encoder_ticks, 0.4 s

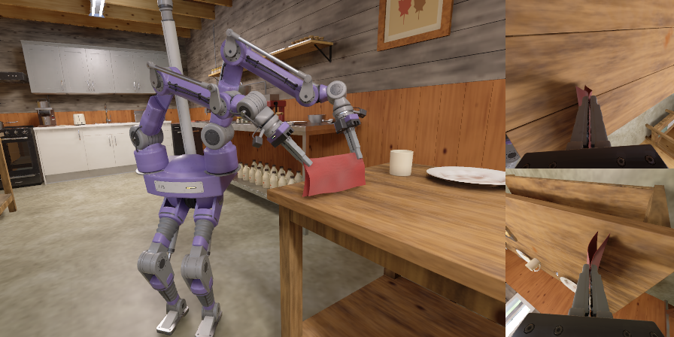R joints -63 46 104 20 51 -85, 227 568 863, -9 67 -73, -69 -57 -44, 2. L joints 84 21 122 29 70 -138, 91 732 861, 34 28 -90, 69 57 44, 2. Torso joints 221. Camera 1043 594 1021, -95 -23 -21, -23 97 -4
1328,2572,3235,2271,2634,1077,2,3000,2283,3434,2380,2848,480,2,221

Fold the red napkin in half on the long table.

1319,2533,3291,2264,2614,1076,5,3023,2266,3473,2403,2845,453,5,221
